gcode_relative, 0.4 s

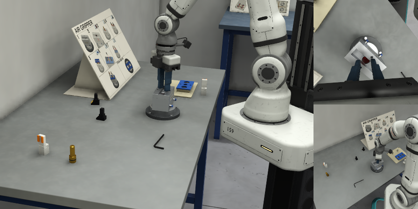R 248 -307 104, 0 0 -100, 0 100 0, 26. Base. Camera 1234 954 681, -56 -74 -37, -81 59 4

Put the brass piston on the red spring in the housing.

G91 G1 X25.7 Y8.3 Z26.4 A0.0 B0.0 C0.0 S32.2
